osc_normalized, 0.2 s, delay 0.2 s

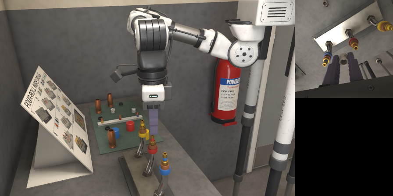R 552 351 202, 0 -1 -100, 7 -100 1, 17. Base. Camera 534 868 494, 5 -92 -38, -100 -5 -3

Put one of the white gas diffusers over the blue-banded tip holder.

[-0.038, 0.075, -0.087, 0.000, 0.000, 0.000, 0.83, 0.000, 0.000, 0.000]
